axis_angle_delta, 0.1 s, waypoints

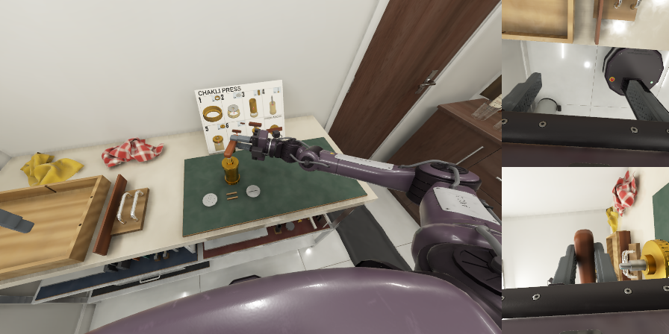R 590 -49 216, 44 90 0, 0 0 -100, 21. L 341 472 292, 0 0 -100, 0 -100 0, 110. Base. Head -12 51. Camera 130 -14 633, 61 -13 -78, -21 -98 0

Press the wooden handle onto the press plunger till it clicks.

right position: -0.1 1.3 -1.1; rotation: -0.49 0.79 -0.36 0.2; gripper: 0.0
left position: 0.0 0.0 0.0; rotation: 0.45 -0.89 -0.09 0.1
base: 0.0 0.1 0.0
head: 0.2 0.0
